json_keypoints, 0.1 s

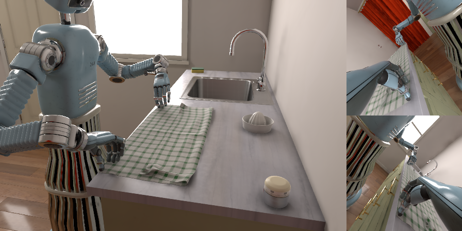R 338 -343 17, 14 3 -99, 13 99 5, 34, tips 16 64 127, 24 114 127, 7 114 128, -11 115 123, -28 117 106. L 358 239 17, 14 -1 -99, -19 98 -4, 34, tips 16 -63 127, 25 -114 127, 6 -114 127, -11 -115 123, -28 -118 106. Camera 709 -1012 466, -21 91 -37, 98 22 0
{"right": {"points": [321.5, -346.6, 135.7, 334.8, -370.0, 15.7, 342.1, -316.9, 18.1], "thumb": [15.8, 63.8, 126.8], "index": [24.5, 114.1, 127.4], "middle": [6.6, 113.9, 127.6], "ring": [-11.2, 114.6, 122.5], "little": [-27.8, 117.5, 106.0]}, "left": {"points": [340.8, 240.5, 136.1, 352.6, 265.8, 16.3, 362.8, 212.5, 18.3], "thumb": [15.9, -63.3, 127.0], "index": [24.9, -114.1, 127.3], "middle": [6.4, -114.2, 127.5], "ring": [-11.1, -114.9, 122.5], "little": [-28.0, -117.7, 105.9]}}

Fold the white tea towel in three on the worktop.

{"right": {"points": [322.0, -343.7, 134.5, 335.9, -362.4, 14.7, 341.9, -318.3, 16.8], "thumb": [15.9, 68.3, 126.8], "index": [24.5, 109.1, 127.4], "middle": [6.6, 108.9, 127.6], "ring": [-11.2, 109.6, 122.5], "little": [-27.8, 112.5, 106.0]}, "left": {"points": [341.6, 238.3, 136.0, 354.0, 259.5, 16.3, 362.6, 214.8, 18.0], "thumb": [15.9, -67.4, 126.0], "index": [24.9, -109.1, 127.4], "middle": [6.4, -109.2, 127.5], "ring": [-11.1, -109.9, 122.5], "little": [-28.0, -112.7, 105.9]}}
